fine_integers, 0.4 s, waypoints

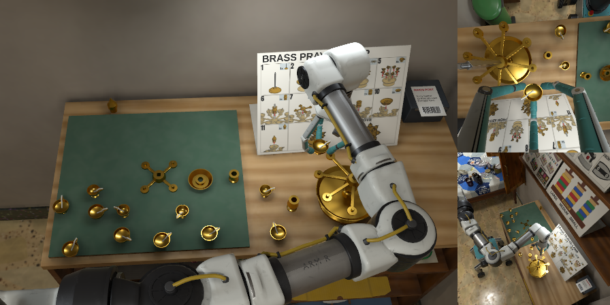R 498 -565 174, -1 0 -100, 57 82 0, 37, tips 0 -26 200, 21 12 200, -22 12 199. Base. Camera -177 -257 1183, 55 -6 -83, -7 -100 3
49798,-56461,17412,-9321,-29931,-45,3743,0,-2590,19957,2129,1180,19953,-2179,1246,19948,0,0,0

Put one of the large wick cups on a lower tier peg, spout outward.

49274,-67518,20936,-8042,-30348,-10,3506,0,-2458,19936,2028,1181,19953,-2002,1123,19907,7,-19,2
